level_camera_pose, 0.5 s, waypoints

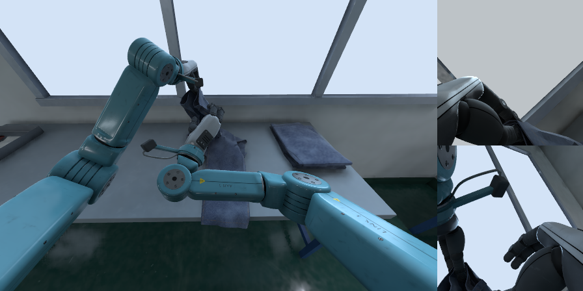R -48 210 396, -18 8 98, 83 -53 19, 44, tips 15 17 124, 21 77 125, 4 76 125. L -78 178 514, 14 86 48, -12 50 -86, 0, tips 17 -40 125, 22 -53 126, 6 -47 126. Base. Head 0 40. Camera 555, 0 64 77, 100 0 0
R488552349482508598583447519044t500500500i500500500m500500500 L481544378514586548488550414000t500500500i500500500m500500500 B500500500 E500500

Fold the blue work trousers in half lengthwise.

R484550359476495597580443517047t500499500i500501500m500502500 L480544378t502468485i497522489m499510494
